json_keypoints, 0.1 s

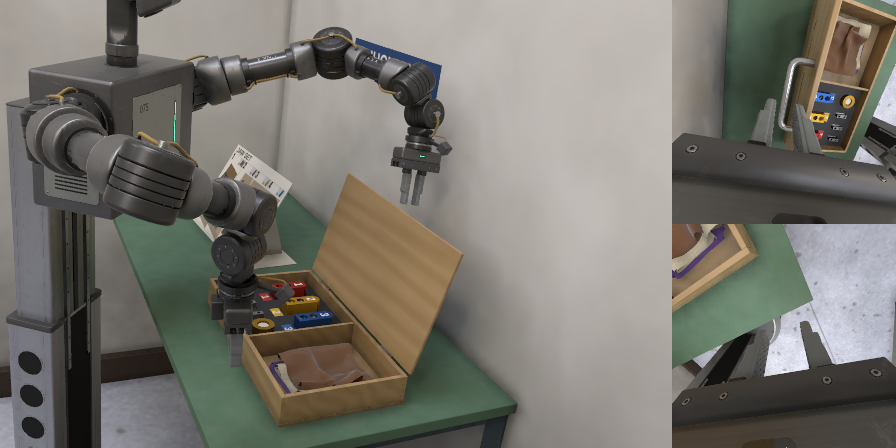R 431 -272 202, 1 5 -100, 40 -92 -4, 40. L 655 279 369, 2 -25 -97, -80 -58 14, 21. Base. Camera 780 -1303 880, -17 92 -35, 97 23 12
{"right": {"points": [429.7, -278.2, 321.7, 419.2, -245.0, 203.1, 442.8, -299.6, 200.7]}, "left": {"points": [652.6, 309.6, 485.2, 638.2, 267.1, 372.0, 671.3, 291.2, 366.3]}, "base": [0.0, 0.0, 0.000]}

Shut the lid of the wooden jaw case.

{"right": {"points": [429.7, -278.1, 321.7, 419.2, -244.9, 203.1, 442.9, -299.5, 200.7]}, "left": {"points": [653.7, 307.8, 474.7, 638.1, 264.2, 362.0, 671.4, 288.0, 355.8]}, "base": [0.0, 0.0, 0.001]}
